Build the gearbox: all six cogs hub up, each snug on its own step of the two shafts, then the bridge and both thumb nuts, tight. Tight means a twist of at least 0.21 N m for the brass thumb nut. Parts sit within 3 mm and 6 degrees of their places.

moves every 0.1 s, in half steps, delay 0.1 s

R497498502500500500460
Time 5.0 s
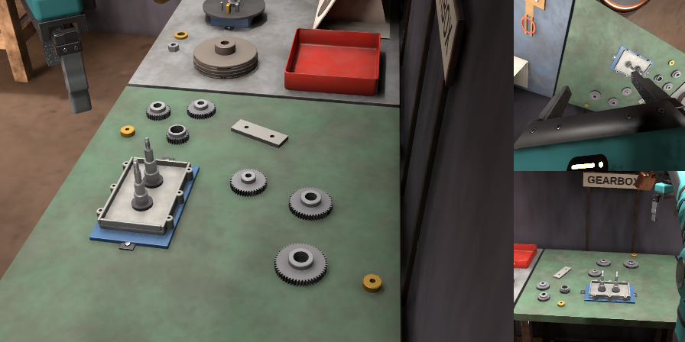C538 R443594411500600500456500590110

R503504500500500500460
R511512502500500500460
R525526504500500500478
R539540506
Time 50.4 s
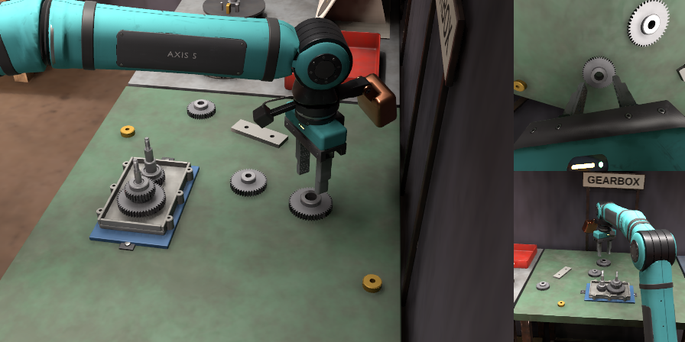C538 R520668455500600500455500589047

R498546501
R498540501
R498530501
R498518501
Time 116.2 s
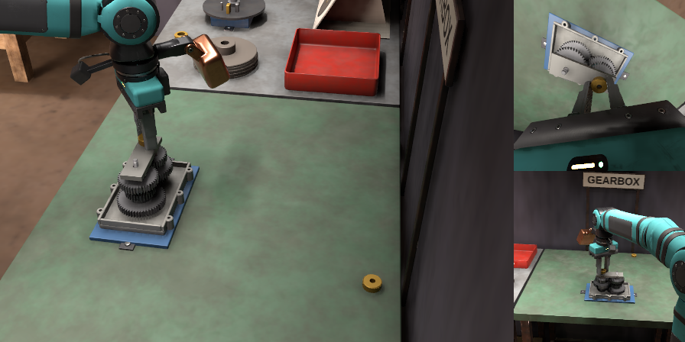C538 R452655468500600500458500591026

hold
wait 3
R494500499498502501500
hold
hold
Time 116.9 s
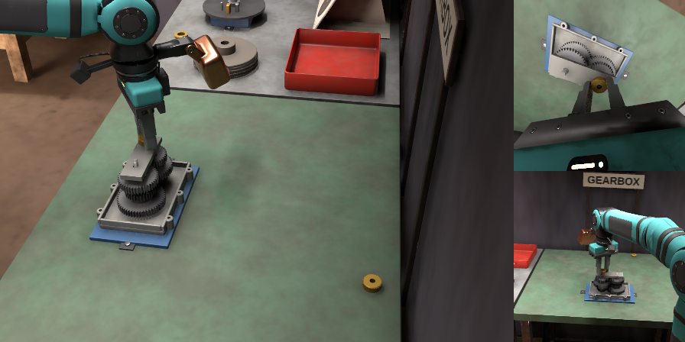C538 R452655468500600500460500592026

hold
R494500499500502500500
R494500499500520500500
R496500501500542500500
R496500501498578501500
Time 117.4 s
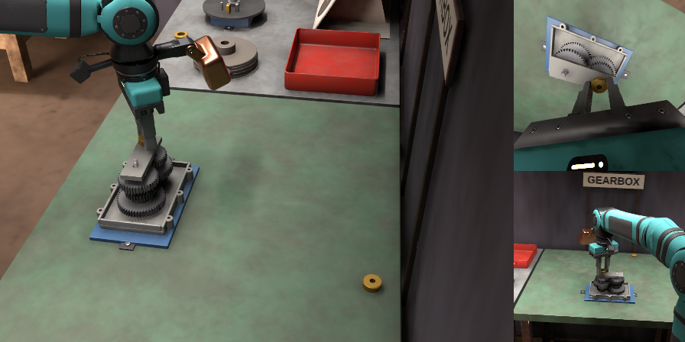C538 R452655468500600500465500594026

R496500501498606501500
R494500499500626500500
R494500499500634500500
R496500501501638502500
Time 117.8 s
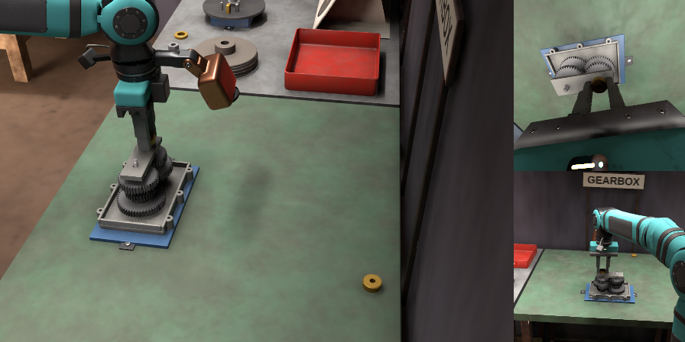C538 R452655468501600500521500598026

R496500501501638502500
R496500501501638502500
R496500501501638502500
R496500501501638502500
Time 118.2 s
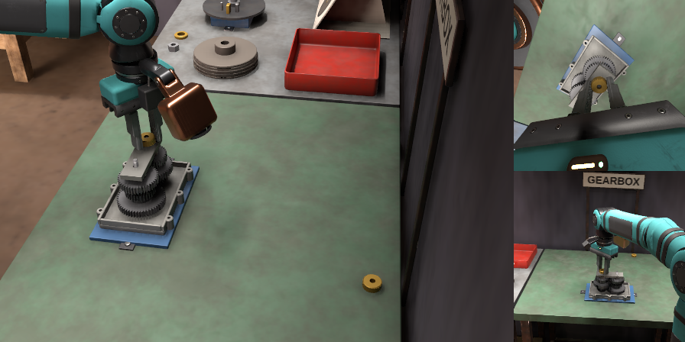C538 R452655468501600500583499556026

R497500502501638502500
R497500502501638502500
R497500502501640502500
R497500502501640502500
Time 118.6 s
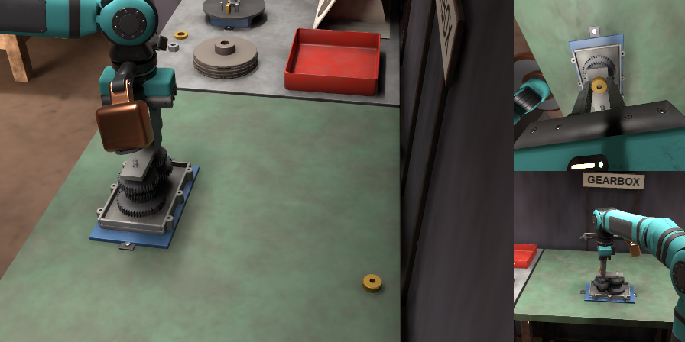C538 R451655468500600500598500482026

R498500501501636502500
R498500501501618502500
R498500501500596500500
R498500501500562500500
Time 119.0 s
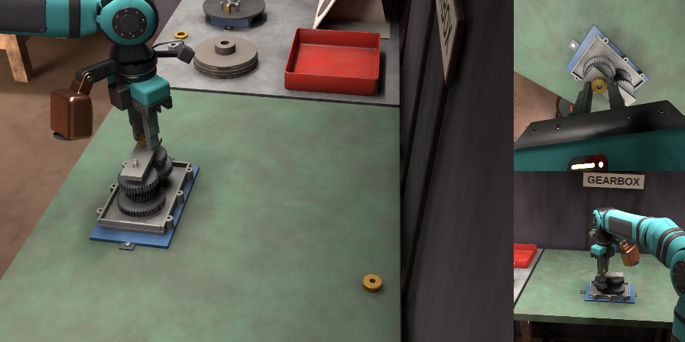C538 R451655468500600500562500422026

hold
hold
hold
hold
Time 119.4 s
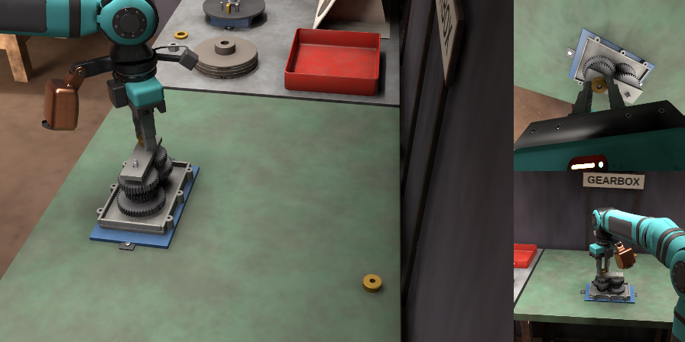C538 R451655468500600500545500411026

hold
hold
R498500501500502500515
R498500501501502502514
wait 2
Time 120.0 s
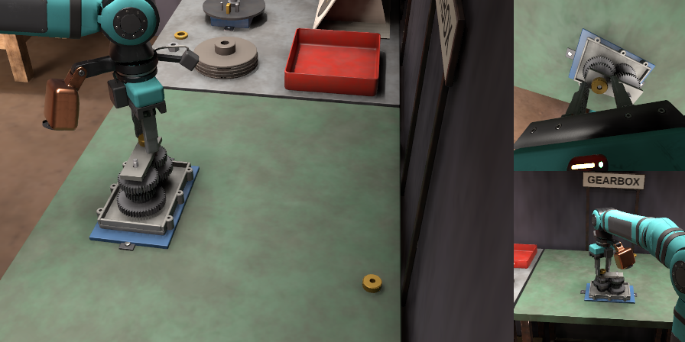C538 R451655468500600499545500410040

R497498500502490499500
R498498501502470499500
R498498501500440500500
R497498500500408500500
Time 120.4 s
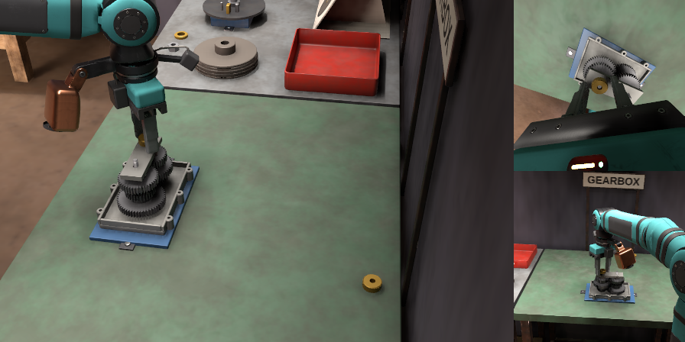C538 R451655468500600500549500413040

R499498498499384498500
R497498500499370498500
R497496500499364498500
R498498501500362500500
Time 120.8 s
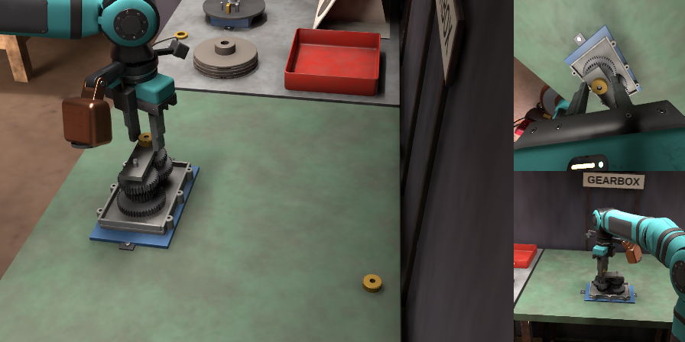C538 R451655468500600500588500453040

R497498500500362500500
R497498500500362500500
R497498500502364499500
R497496500502364499500
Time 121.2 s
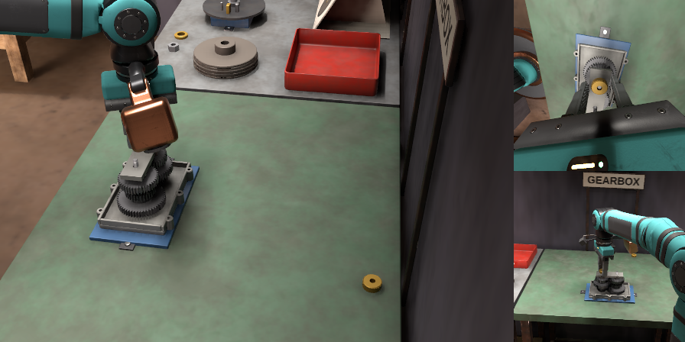C538 R451656468499600500596501529040

R500498500502364499500
R500498500500362500500
R498498501500362500500
R497498500502362499500
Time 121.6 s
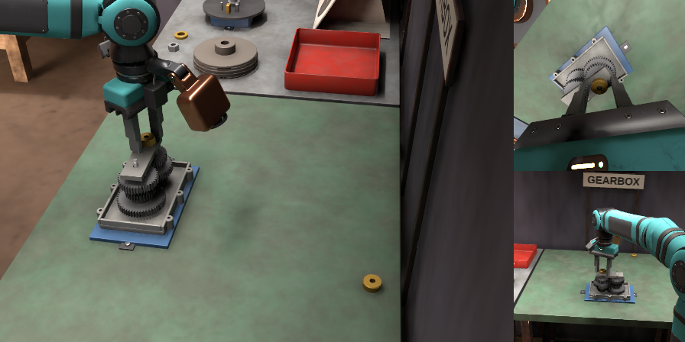C538 R451655468499600500549500587040

R497496500502364499500
R497496500502364499500
R497498500500364500500
R497498500500362500500
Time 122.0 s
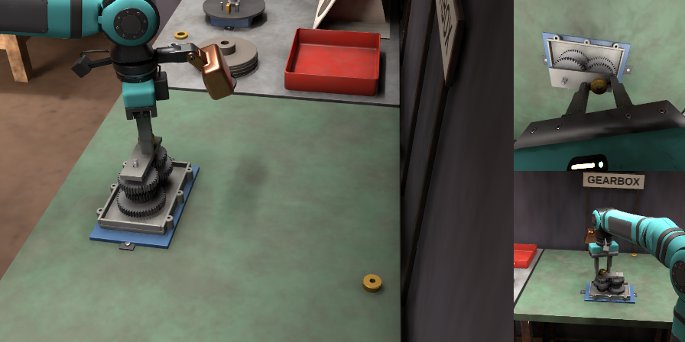C538 R451655468500600500474500597040

R499498498500362500500
R499498498502362499500
R497498500501364502500
R497498500501364502500
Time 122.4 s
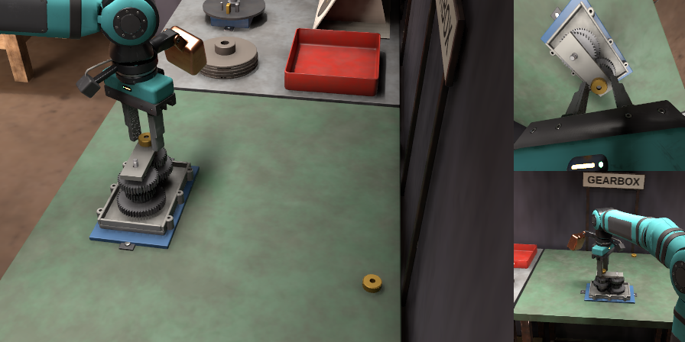C538 R451655468500600500414500551040

R498498501500364500500
R498498501500362500500
R497496500500362500500
R497496500500362500500
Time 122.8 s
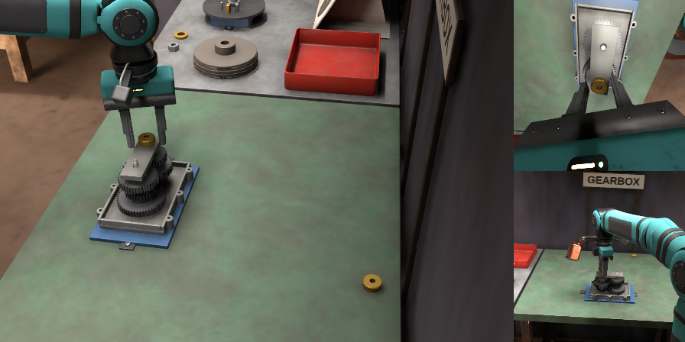C538 R451655468500600500403500477040

R499498498500364500500
R500498500500364500500
R498498501498372501500
R498498501498392501500
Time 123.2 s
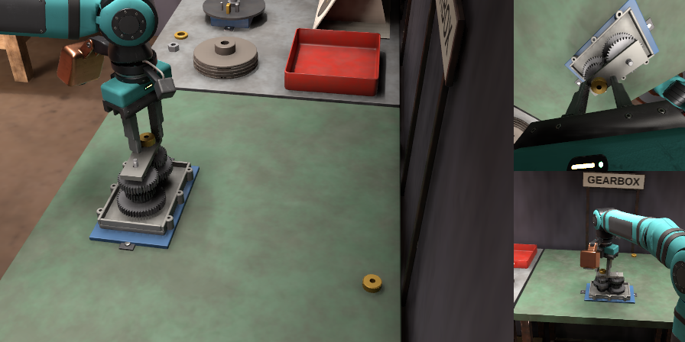C538 R451655468501600500447501415040

R497498500498422501500
R499498498500456500500
hold
hold
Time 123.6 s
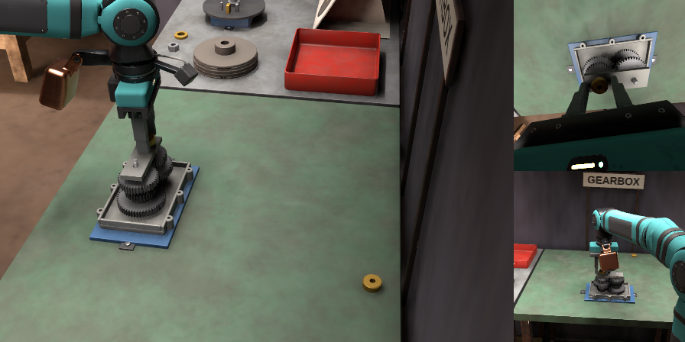C538 R451655468500600500495500400040

hold
hold
R497498500500500500495
hold
R497498500500500500495
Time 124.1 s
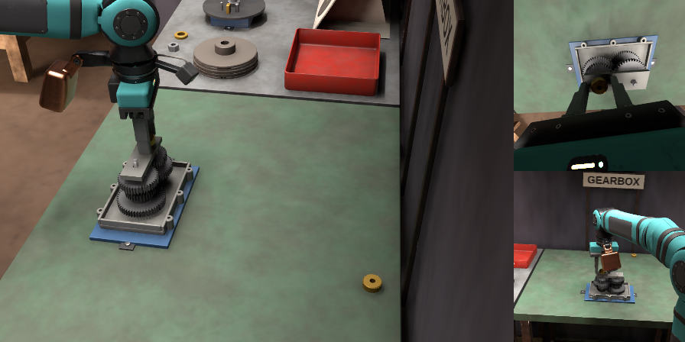C538 R451655468500600500497500400035

hold
R498498501500500500495
hold
R498498501500500500495
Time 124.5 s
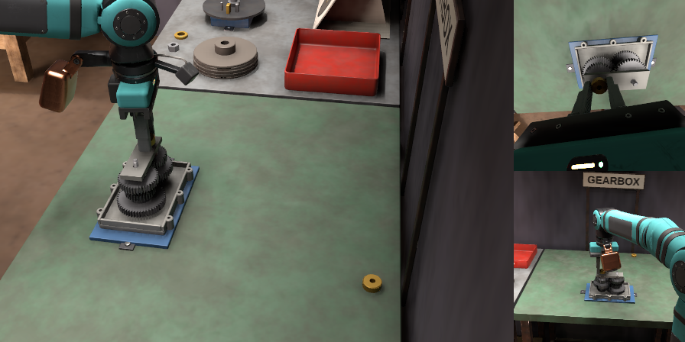C538 R451655468500600500497500400027

hold
R498498501500500500495
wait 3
R498500501500504500500
R498500501500522500500
R498500501500546500500
R498500501500580500500
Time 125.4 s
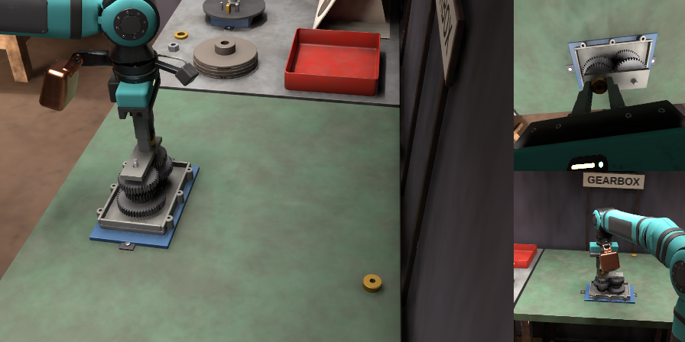C538 R451655468500600500492500400027

R498500501500608500500
R497500500500626500500
R497500500500634500500
R497500500500638500500
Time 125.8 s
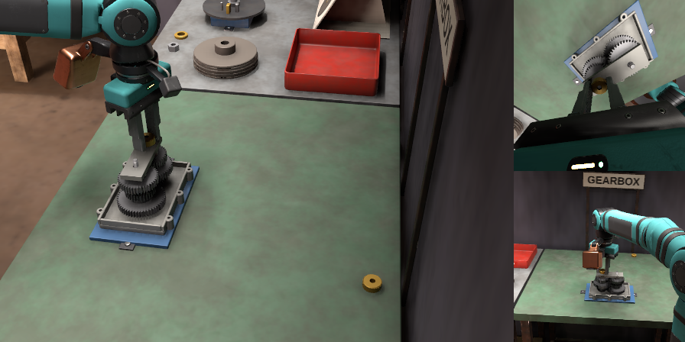C538 R451655468500600500438500421027

R497500500500638500500
R497500500499640498500
R497500500499638498500
R497500500500638500500
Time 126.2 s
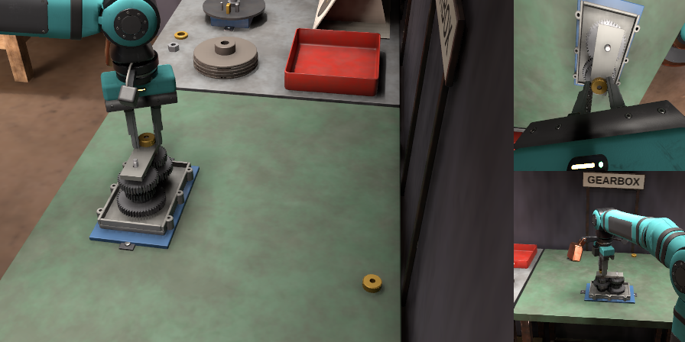C538 R451656468500600500401500487027

R497500500500638500500
R497500500500640500500
R497500500500640500500
R497500500500638500500
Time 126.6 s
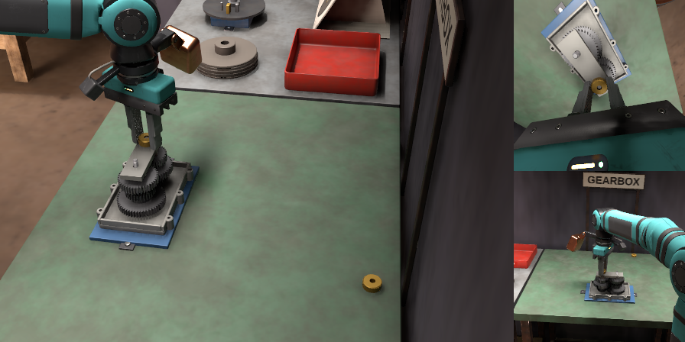C538 R451656468500600500420500560027

R497500500500638500500
R497500500500638500500
R497500500500638500500
R497500500500638500500
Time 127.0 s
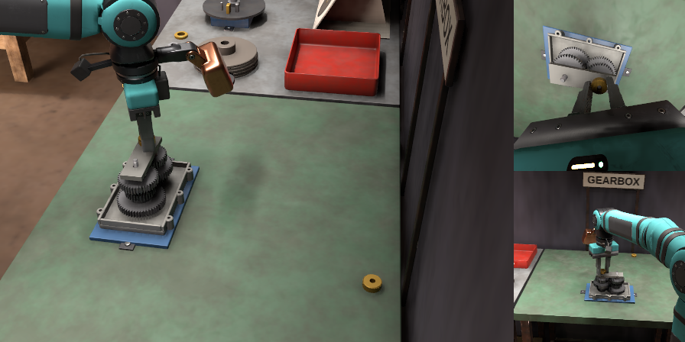C538 R451656468500600501484499599027

R497500500498638501500
R497498500498638501500
R497498500498638501500
R497498500498638501500
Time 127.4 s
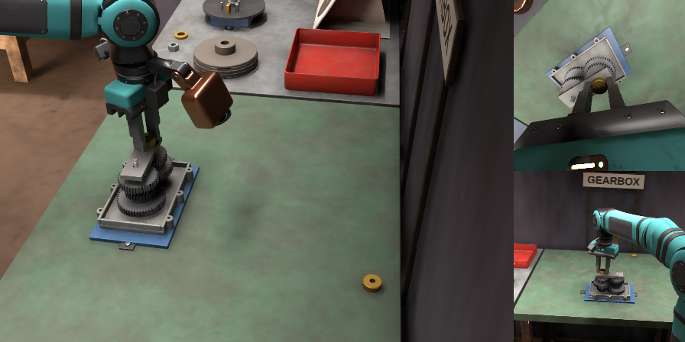C538 R451656468500600500558500581027

R497498500498638501500
R497498500500636500500
R497498500500636500500
R497498500498636501500
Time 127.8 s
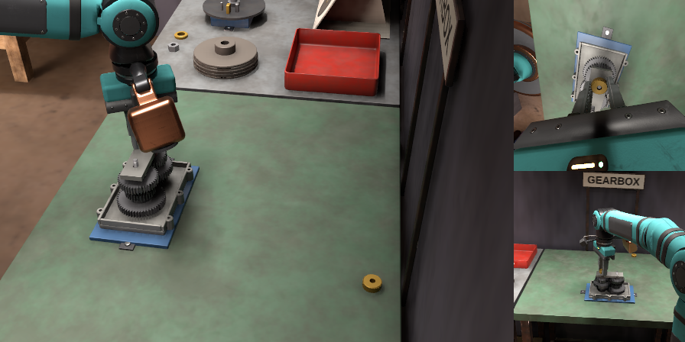C538 R451656468500600500598499518027

R497498500498638501500
R497498500501638502500
R498498501501634502500
R498498501501616502500
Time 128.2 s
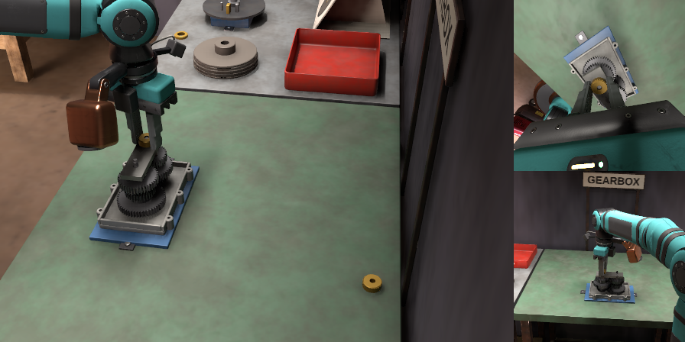C538 R451656468500600500583500444027

R498498501500592500500
R498498501500558500500
hold
hold
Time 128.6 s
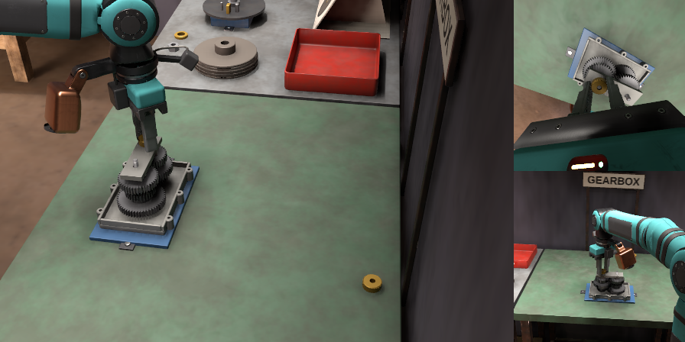C538 R451656468500600500547500411026

hold
hold
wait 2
R498498501500500500514
hold
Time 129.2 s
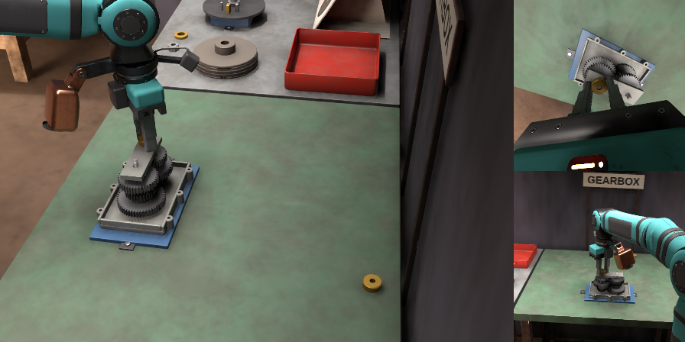C538 R451656468500600500544500410026

hold
hold
R497496500500488500500
R497498500500468500500
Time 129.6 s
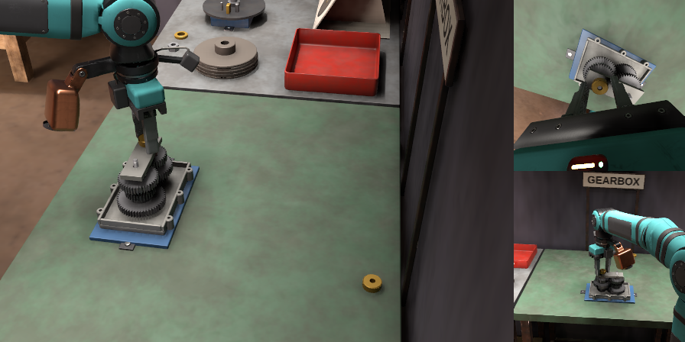C538 R452656468500600500544500410040

R497498500500436500500
R497498500500404500500
R497496500500380500500
R497496500500368500500
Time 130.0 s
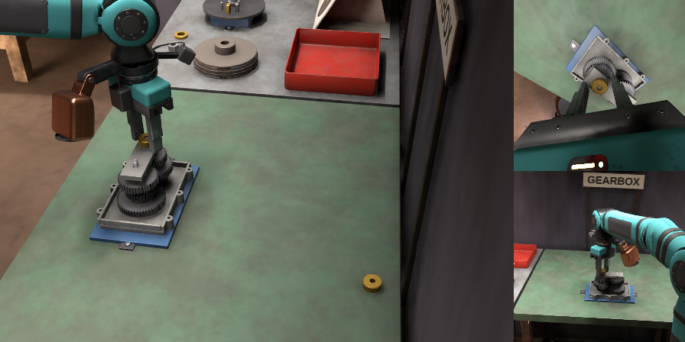C538 R451656468500600500574500433040

R497498500500364500500
R497498500500364500500
R497498500500364500500
R497498500502364499500
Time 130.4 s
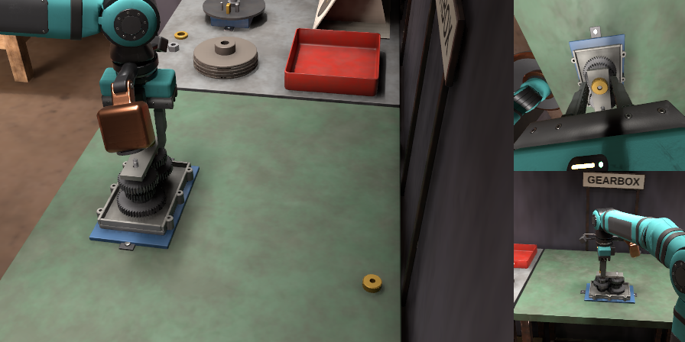C538 R451656468499600500600501502040

R498498501502362499500
R498498501502362499500
R498498501500362500500
R499496498500364500500
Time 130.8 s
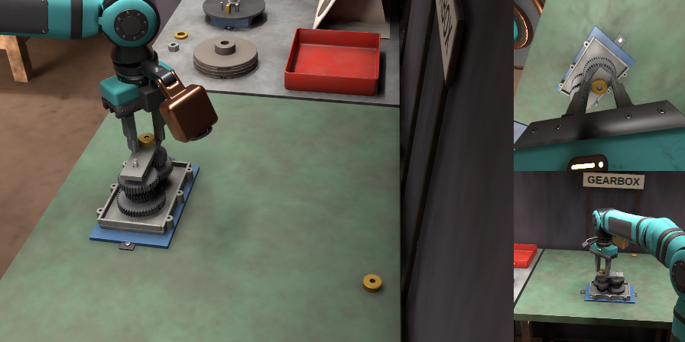C538 R451656468499600500577500564040

R499496498502364499500
R497496500502364499500
R497498500502362499500
R497498500502362499500
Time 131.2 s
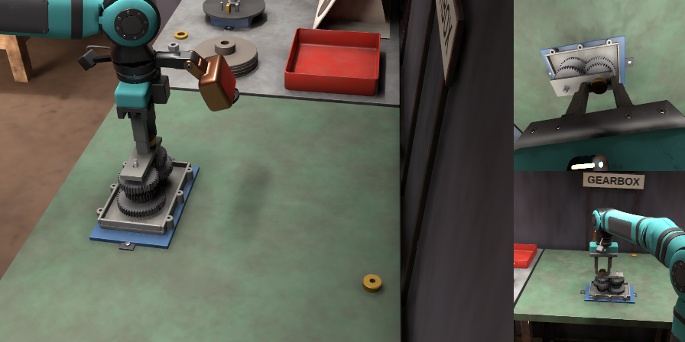C538 R451656468499600500501500600040

R497498500502362499500
R499498498500364500500
R499498498500364500500
R500498500500364500500
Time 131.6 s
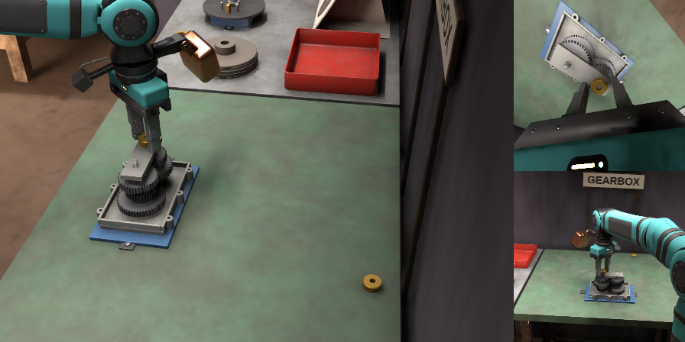C538 R451656468500600500431500572040

R498498501500362500500
R497498500500362500500
R497498500500362500500
R497498500501364502500
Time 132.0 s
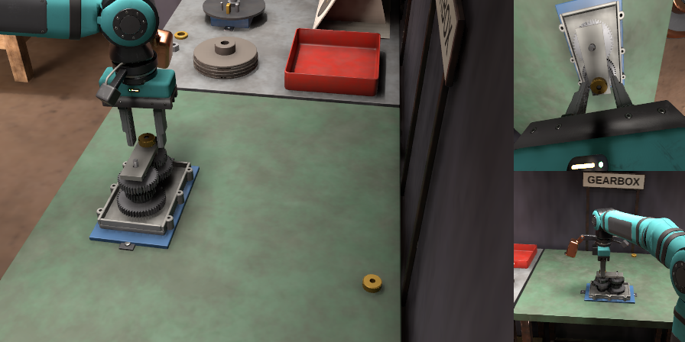C538 R451656468500600500400500503040

R498498501501364502500
R498498501500364500500
R497498500500362500500
R497498500500362500500
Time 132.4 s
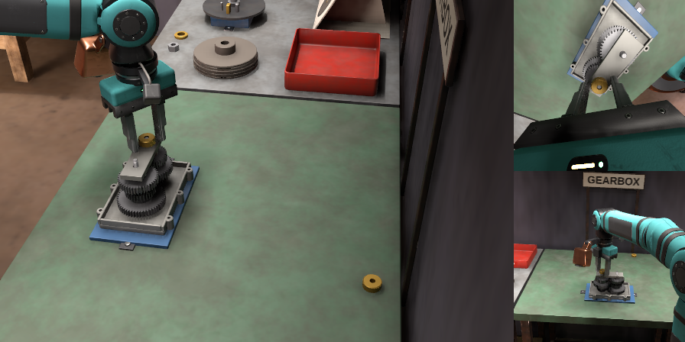C538 R451656468500600500426501433040

R497498500498374501500
R499498498498396501500
R499498498498426501500
R497498500500458500500
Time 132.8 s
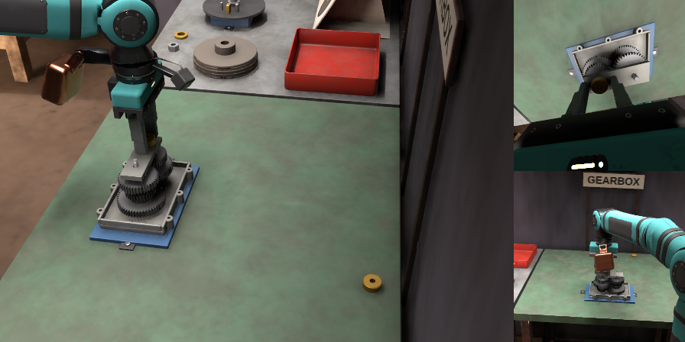C538 R451656468500600500485500401040

hold
hold
hold
hold
R500496500500500500495
